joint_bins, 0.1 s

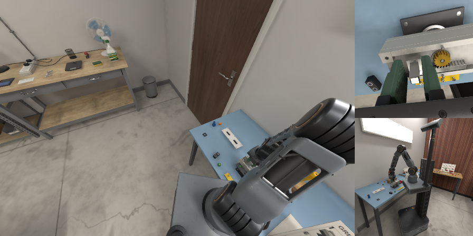R joints 39 26 133 -1 21 17, 314 -209 935, 1 -1 -100, -83 -56 0, 24. Torso joints 594. Base. Camera 16 178 1617, 62 10 -77, 16 -99 0

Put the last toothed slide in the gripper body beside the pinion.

127 120 129 128 135 129 64 128 128 128 128
